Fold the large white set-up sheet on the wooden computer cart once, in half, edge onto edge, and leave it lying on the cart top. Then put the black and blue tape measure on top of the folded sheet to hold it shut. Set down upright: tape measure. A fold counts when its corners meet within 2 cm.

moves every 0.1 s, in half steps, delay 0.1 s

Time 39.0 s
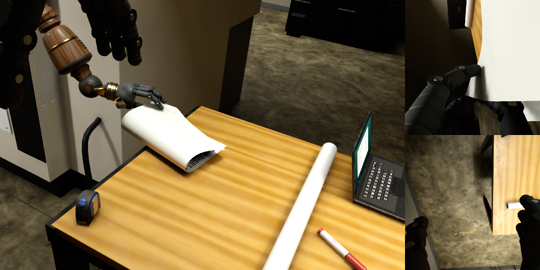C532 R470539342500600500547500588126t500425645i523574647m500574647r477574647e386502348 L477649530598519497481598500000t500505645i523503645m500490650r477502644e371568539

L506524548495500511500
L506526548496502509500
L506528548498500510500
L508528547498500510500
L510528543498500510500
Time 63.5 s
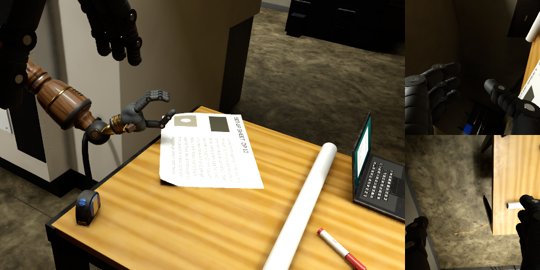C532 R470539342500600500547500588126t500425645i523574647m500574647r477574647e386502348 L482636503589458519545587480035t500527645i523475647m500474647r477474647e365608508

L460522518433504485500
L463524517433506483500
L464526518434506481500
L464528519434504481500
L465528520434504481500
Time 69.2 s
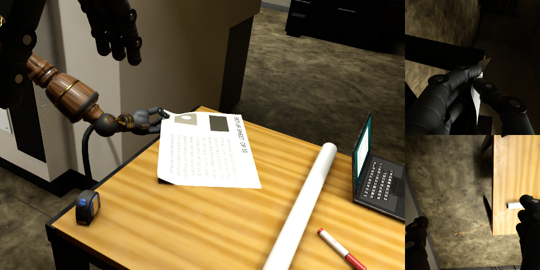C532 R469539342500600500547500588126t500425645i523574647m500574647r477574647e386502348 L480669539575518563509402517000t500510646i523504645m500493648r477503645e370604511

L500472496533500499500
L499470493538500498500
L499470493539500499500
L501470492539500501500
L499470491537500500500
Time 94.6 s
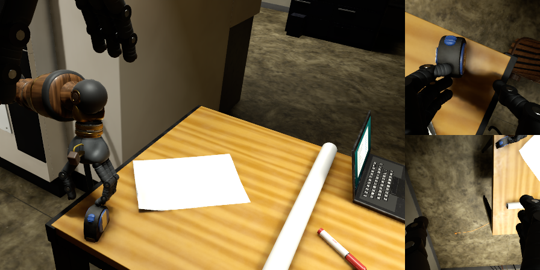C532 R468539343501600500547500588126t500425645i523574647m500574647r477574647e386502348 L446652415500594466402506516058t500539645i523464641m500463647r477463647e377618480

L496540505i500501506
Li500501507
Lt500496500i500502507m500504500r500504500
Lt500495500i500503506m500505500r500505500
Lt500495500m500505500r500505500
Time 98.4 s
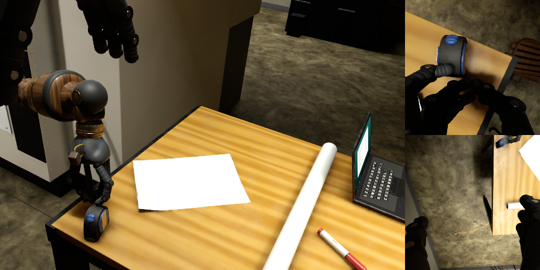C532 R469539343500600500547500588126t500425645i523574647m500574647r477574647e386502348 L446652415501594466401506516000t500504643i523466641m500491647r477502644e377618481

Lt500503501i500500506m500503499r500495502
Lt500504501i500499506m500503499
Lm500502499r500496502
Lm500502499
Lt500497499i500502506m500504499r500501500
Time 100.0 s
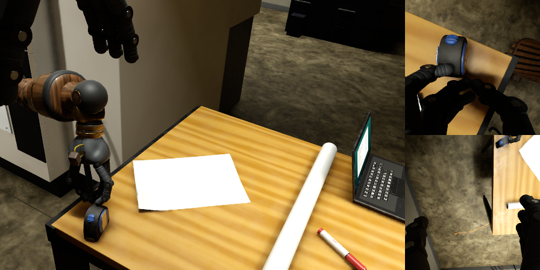C532 R469539343500600500547500588126t500425645i523574647m500574647r477574647e386502348 L446652415500594466401506516000t500504642i523466641m500492646r477501644e377618481

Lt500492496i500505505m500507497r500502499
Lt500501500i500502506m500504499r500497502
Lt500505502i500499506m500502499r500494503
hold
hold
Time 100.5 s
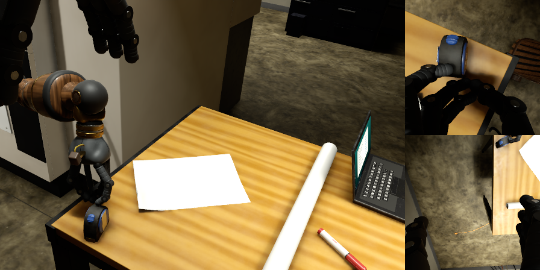C532 R469539343500600500547500588126t500425645i523574647m500574647r477574647e386502348 L446652415500594466401506516000t500506643i523466641m500491647r477500645e377618481

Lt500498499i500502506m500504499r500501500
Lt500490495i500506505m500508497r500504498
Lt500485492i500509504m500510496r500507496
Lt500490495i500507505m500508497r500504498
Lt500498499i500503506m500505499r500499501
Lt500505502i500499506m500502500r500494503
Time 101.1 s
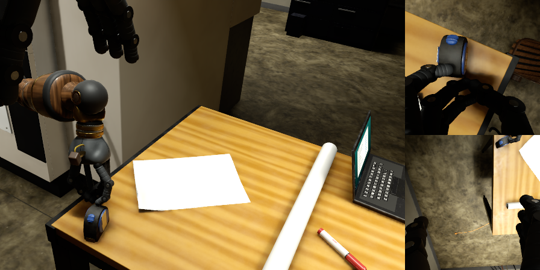C532 R469539342500600500547500588126t500425645i523574647m500574647r477574647e386502348 L446652415500594466401506516000t500502641i523466641m500491647r477504643e377618481

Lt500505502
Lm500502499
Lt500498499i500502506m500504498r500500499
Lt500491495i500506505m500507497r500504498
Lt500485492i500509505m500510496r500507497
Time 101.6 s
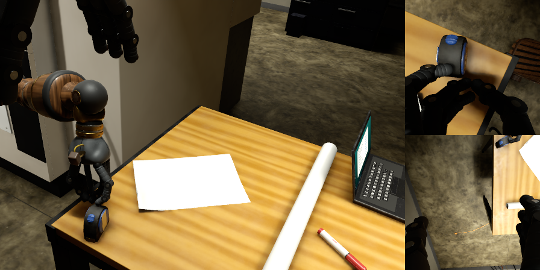C532 R469539343500600500547500588126t500425645i523574647m500574647r477574647e386502348 L446652415500594466401506516000t500505642i523465641m500492647r477500644e377618481

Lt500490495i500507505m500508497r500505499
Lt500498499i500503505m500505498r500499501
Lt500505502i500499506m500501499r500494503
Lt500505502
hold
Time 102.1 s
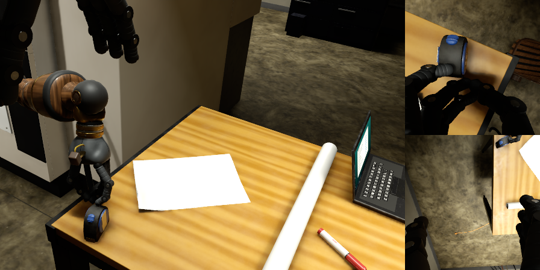C532 R469539342500600500547500588126t500425645i523574647m500574647r477574647e386502348 L446652415500594466401506516000t500506642i523466641m500491647r477499645e377618481

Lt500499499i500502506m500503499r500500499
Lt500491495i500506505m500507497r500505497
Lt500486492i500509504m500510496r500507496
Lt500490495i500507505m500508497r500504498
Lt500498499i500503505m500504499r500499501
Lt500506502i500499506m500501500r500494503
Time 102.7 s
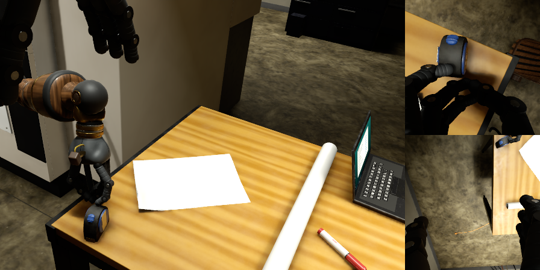C532 R469539342500600500547500588126t500425645i523574647m500574647r477574647e386502348 L446652415500594466401506516000t500502641i523466641m500491647r477504643e377618481

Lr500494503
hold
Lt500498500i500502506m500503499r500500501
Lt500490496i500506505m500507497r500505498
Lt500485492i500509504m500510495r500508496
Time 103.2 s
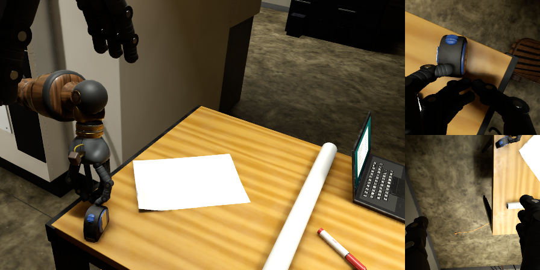C532 R469539343500600500547500588126t500425645i523574647m500574647r477574647e386502348 L446652415500594466401506516000t500507642i523465641m500492647r477499646e377618481

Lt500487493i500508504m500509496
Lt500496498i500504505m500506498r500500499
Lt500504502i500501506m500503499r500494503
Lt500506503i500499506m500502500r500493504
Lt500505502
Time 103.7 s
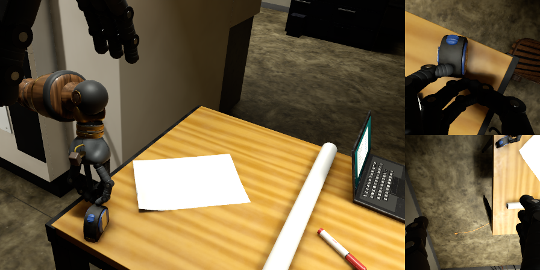C532 R469539342500600500547500588126t500425645i523574647m500574647r477574647e386502348 L446652415500594466401506516000t500504641i523466640m500490647r477501644e377618480

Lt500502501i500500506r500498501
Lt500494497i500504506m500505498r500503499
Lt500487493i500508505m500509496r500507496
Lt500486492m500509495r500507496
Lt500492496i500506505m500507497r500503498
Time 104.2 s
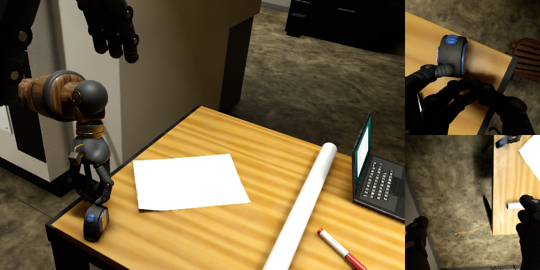C532 R469539342500600500547500588126t500425645i523574647m500574647r477574647e386502348 L446652415500594466401506516000t500503641i523466641m500491647r477503644e377618480

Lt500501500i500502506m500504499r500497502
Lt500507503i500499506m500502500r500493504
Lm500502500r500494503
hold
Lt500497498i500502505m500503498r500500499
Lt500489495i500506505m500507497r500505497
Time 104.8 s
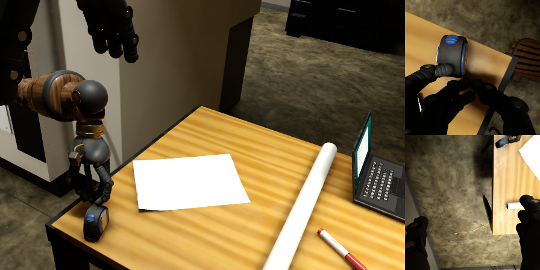C532 R469539342500600500547500588126t500425645i523574647m500574647r477574647e386502348 L446652415500594466401506516000t500507643i523465641m500492647r477499646e377618481

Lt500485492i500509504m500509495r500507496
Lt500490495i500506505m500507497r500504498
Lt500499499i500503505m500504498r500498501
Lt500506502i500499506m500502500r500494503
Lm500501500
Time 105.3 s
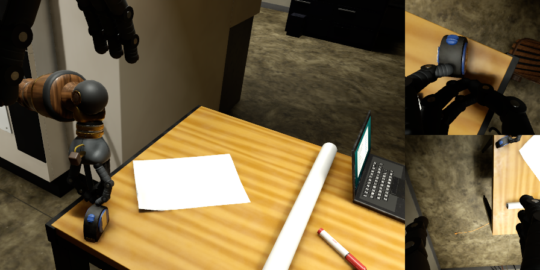C532 R469539342500600500547500588126t500425645i523574647m500574647r477574647e386502348 L446652415500594466401506516000t500503641i523466640m500490647r477502643e377618480

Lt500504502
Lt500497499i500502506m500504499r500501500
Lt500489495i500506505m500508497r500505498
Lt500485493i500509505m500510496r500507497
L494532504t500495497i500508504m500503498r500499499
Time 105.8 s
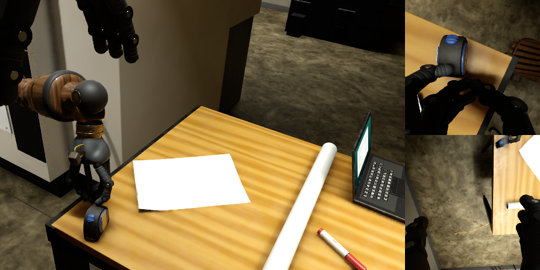C532 R469539342500600500547500588126t500425645i523574647m500574647r477574647e386502348 L446652415500594466401506516000t500504641i523466641m500492647r477501644e377618480

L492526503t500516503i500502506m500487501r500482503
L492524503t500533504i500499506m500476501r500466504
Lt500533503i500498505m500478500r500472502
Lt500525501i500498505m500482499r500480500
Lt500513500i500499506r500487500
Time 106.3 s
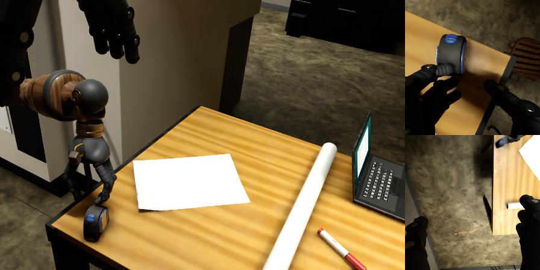C532 R469539343500600500547500588126t500425645i523574647m500574647r477574647e386502348 L446652415499594467401505516046t500533644i523465642m500468647r477472647e378618480

Lr500492500
Li500499507
hold
L497526501t500500501i500498507m500501500
L496522500
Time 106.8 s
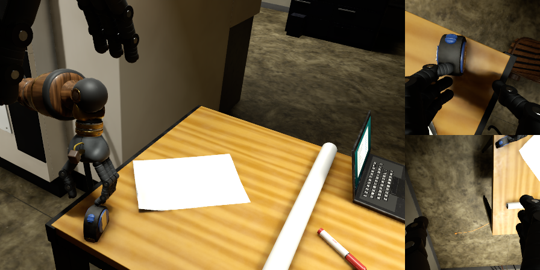C532 R469539343500600500547500588126t500425645i523574647m500574647r477574647e386502348 L446651415500594467401505516057t500538645i523465645m500463647r477465647e378618481

L498514499
L498506499t500501500i500496504m500499500r500498500
L500490500i500496503
L501470498i500495502
L507458488502502505500t500503500i500495499m500497500r500497500
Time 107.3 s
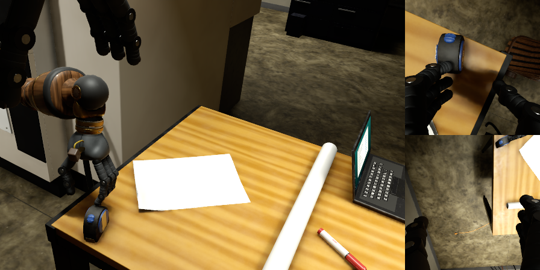C532 R470539342500600500547500588126t500425645i523574647m500574647r477574647e386502348 L445647415496595470401501516058t500539645i523461651m500463647r477463647e380618479

L512460477498502504500i500499497
L520476463495502502500i500500496
L527492453493504501500
L525502456493504501500
L518504467493502501500
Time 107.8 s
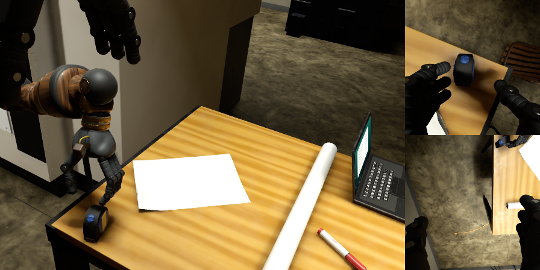C532 R469539342500600500547500588126t500425645i523574647m500574647r477574647e386501348 L451642405493594465402500519062t500541645i523460647m500461647r477461647e387618468

L510502482
hold
hold
hold
L501512503t500498500i500503500m500502500r500502500
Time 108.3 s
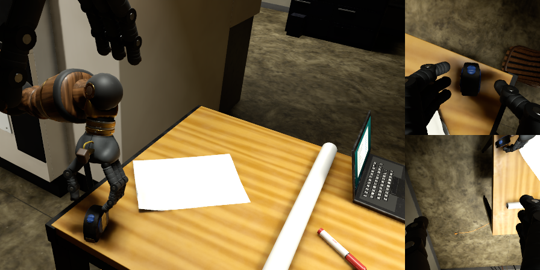C532 R469539342500600500547500588126t500425645i523574647m500574647r477574647e386502348 L452642403493593464402500519062t500541645i523460647m500461647r477461647e388618466

L503526503500498500500t500497500i500502500
L503536503t500490499i500505500m500505500r500505500
L502542501500498500500t500497500i500502500m500502500r500502500
L500544500t500501500i500501500m500500499r500501500
L497542501i500499500m500499500r500499500
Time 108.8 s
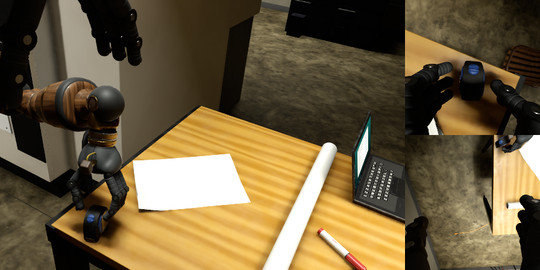C532 R470539342500600500547500588126t500425645i523574647m500574647r477574647e386502348 L453652403493593464402500518055t500536645i523464647m500464647r477464647e385619466

L497532501m500499500
L500522500
hold
L500504500
hold
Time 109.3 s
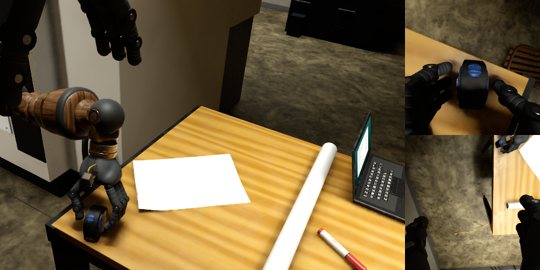C532 R470539342500600500547500588126t500425645i523574647m500574647r477574647e386502348 L453657403493593464402500518058t500539645i523463647m500463647r477463647e383619466

hold
Lt500496500i500504500m500504500r500504500
Lt500495500i500505500m500505500r500505500
Lt500495500i500505500m500505500r500505500
Lt500495500i500505500m500505500r500505500
Lt500495500i500505500m500505500r500505500
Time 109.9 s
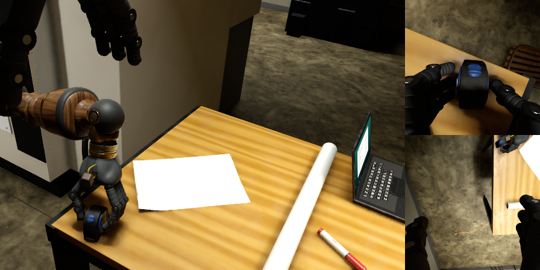C532 R470539342500600500547500588126t500425645i523574647m500574647r477574647e386502348 L453657403493593464402500518048t500534645i523468647m500468647r477468647e383619466

Lt500495500i500505500m500505500r500505500
Lt500495500i500505500m500506500r500505500
Lt500495500i500505500m500506500r500505500
Lt500495500i500505500m500506500r500505500
Lt500495500i500505500m500506500r500505500
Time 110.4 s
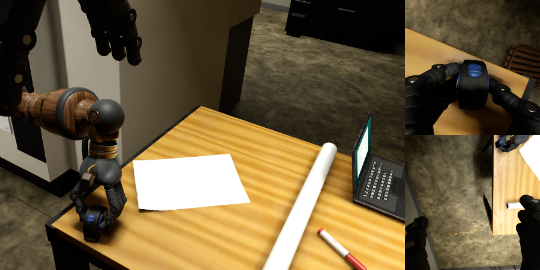C532 R469539342500600500547500588126t500425645i523574647m500574647r477574647e386502348 L453657403493593464402500518033t500527645i523475647m500476647r477476647e383619466

Lt500495500i500505500m500506500r500505500
Lt500495500i500505500m500500499r500506500
Lt500499500i500501500m500502500r500501500
Lt500492497i500504498m500505498r500504498
Lt500484494i500507497m500510497r500508497
Lt500479492i500510496m500512496r500511496
Lt500481493i500510497
Lt500481493
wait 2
L500482500
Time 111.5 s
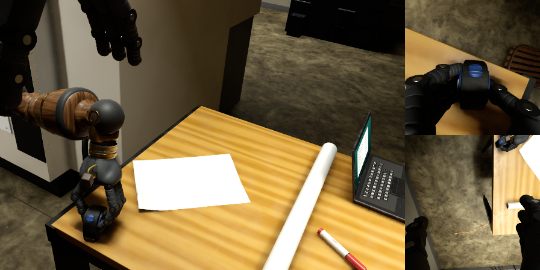C532 R470539342500600500547500588126t500425645i523574647m500574647r477574647e386502348 L453657403493593464402500518027t500524645i523479646m500479647r477479646e383619466

L499466502
L509452508
L523446516
L547462533
L567484548
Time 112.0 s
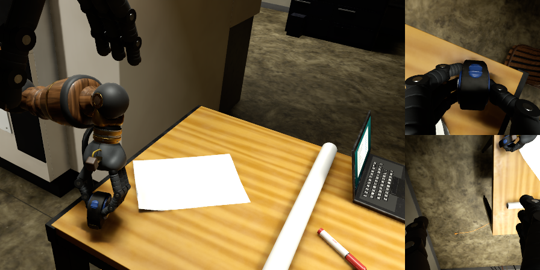C532 R469539342500600500547500588126t500425645i523574647m500574647r477574647e386502348 L458647407494593464402500518027t500524645i523479646m500479647r477479646e391616470

L578496557
L580498558
L578498557
L576496556
L576494556
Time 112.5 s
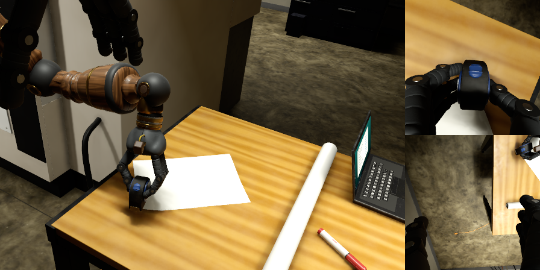C532 R470539342500600500547500588126t500425645i523574647m500574647r477574647e386502348 L480647423493593463402499518027t500524645i523479646m500479647r477479646e407607478

L577496554
L579498555
L578498557
L576498556
L571502552
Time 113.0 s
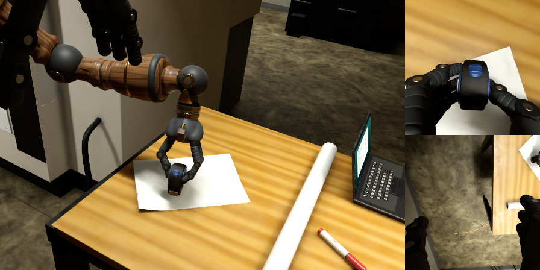C532 R470539342500600500547500588126t500425645i523574647m500574647r477574647e386502348 L502647438493593463402499518027t500524645i523479646m500479647r477479646e422595476

L546516535
L520528515
L503528503
L500518500
L498508499
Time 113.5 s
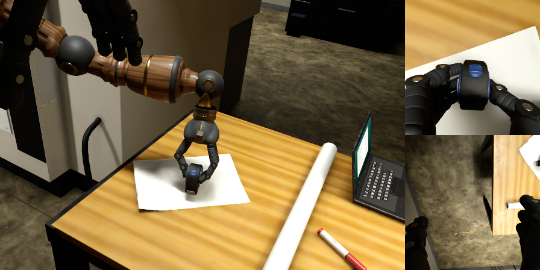C532 R470539342500600500547500588126t500425645i523574647m500574647r477574647e386502348 L508653443493593463402500518027t500524645i523479646m500479647r477479646e427589472

hold
hold
L498500499
L498504499
L500508500
L500506500
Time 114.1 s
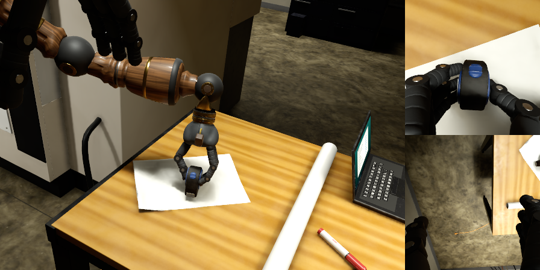C532 R470539342500600500547500588126t500425645i523574647m500574647r477574647e386502348 L508655443493593464402500518027t500524645i523479646m500479647r477479646e427589472

L499506502
L497506501
L498504499
L500502500
L499502502
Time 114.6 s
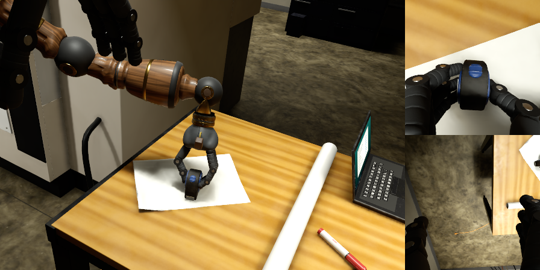C532 R470539342500600500547500588126t500425645i523574647m500574647r477574647e386502348 L508657443493593464402500518027t500524645i523479646m500479647r477479646e428589471

L497502501
L497502501
hold
hold
hold
L500498500
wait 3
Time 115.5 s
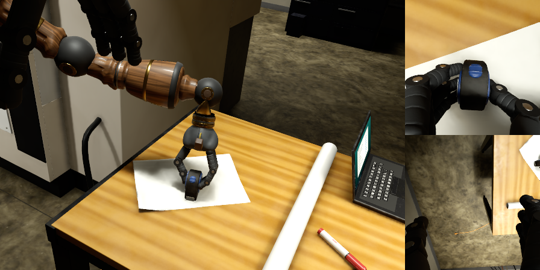C532 R469539342500600500547500588126t500425645i523574647m500574647r477574647e386502348 L508657443493593464402500518027t500524645i523479646m500479646r477479646e428589471

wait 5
Lt500490497i500505499m500506499r500505499
Lt500499500i500501500m500501500r500501500
Lt500502500i500499500m500499500r500499500
Lt500503500i500497500m500497500r500497500
Lt500503500i500496500m500496500r500496500
Lt500507500i500492500m500491500r500492500
